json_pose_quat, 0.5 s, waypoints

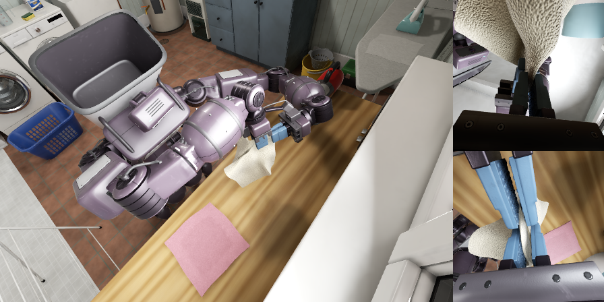R 647 143 252, 25 1 -97, 87 -44 21, 11. L 668 185 257, -41 -90 -13, 88 -43 19, 7. Camera 879 -204 820, -43 37 -82, 76 64 -11
{"right": {"position": [0.647, 0.143, 0.252], "rotation": [0.060, 0.843, 0.523, 0.108], "gripper": 0.011}, "left": {"position": [0.668, 0.185, 0.257], "rotation": [0.409, 0.669, 0.345, -0.516], "gripper": 0.007}}

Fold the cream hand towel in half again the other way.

{"right": {"position": [0.639, 0.125, 0.249], "rotation": [0.056, 0.842, 0.525, 0.109], "gripper": 0.009}, "left": {"position": [0.669, 0.186, 0.258], "rotation": [0.408, 0.670, 0.345, -0.515], "gripper": 0.004}}
